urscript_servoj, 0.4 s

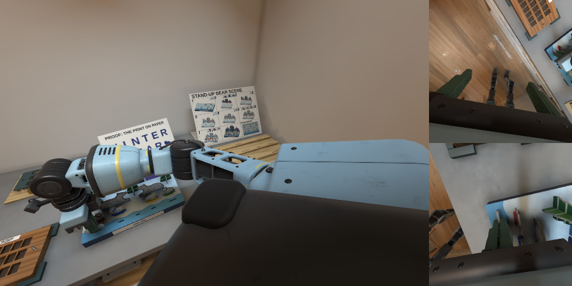R joints 89 25 -72 77 71 -94 -7, 566 -155 51, 0 1 -100, 82 -58 -1, 2. L joints 119 25 -70 87 -82 115 -115, 494 125 331, 0 0 -100, 0 -100 0, 110. Torso joints 464. Base. Head -63 34. Camera 116 -79 541, 37 -74 -56, -89 -45 0
servoj([1.5585, 0.4350, -1.2579, 1.3387, 1.2375, -1.6472, -0.1161]) # right
rq_move(250) # right
servoj([2.0747, 0.4285, -1.2147, 1.5107, -1.4292, 2.0003, -2.0001]) # left
rq_move(0) # left
set_torso([0.464])
set_base([0.000, 0.000, 0.0000])
set_head([-1.1071, 0.5942])

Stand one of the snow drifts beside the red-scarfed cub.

servoj([1.5435, 0.4326, -1.2628, 1.3296, 1.2254, -1.6302, -0.1217]) # right
rq_move(254) # right
servoj([2.0746, 0.4276, -1.2151, 1.5089, -1.4297, 2.0003, -2.0012]) # left
set_base([0.000, 0.000, 0.0003])
